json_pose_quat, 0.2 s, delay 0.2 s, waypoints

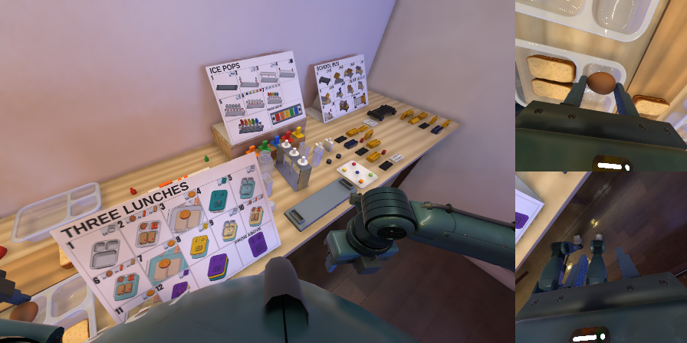R 289 -167 123, 0 0 -100, 18 -98 0, 50. L 138 514 79, 0 0 -100, 76 65 0, 50. Base. Head 6 45. Camera 110 8 575, 71 7 -70, 10 -100 0
{"right": {"position": [0.289, -0.167, 0.123], "rotation": [0.001, 0.996, 0.089, 0.000], "gripper": 0.050}, "left": {"position": [0.138, 0.514, 0.079], "rotation": [0.002, -0.418, -0.908, 0.000], "gripper": 0.050}, "base": [0.000, 0.000, 0.000], "head": [0.098, 0.779]}

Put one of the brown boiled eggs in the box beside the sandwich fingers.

{"right": {"position": [0.289, -0.168, 0.123], "rotation": [0.002, 0.996, 0.093, -0.001]}, "left": {"position": [0.137, 0.514, 0.057], "rotation": [0.002, -0.415, -0.910, 0.000], "gripper": 0.045}}
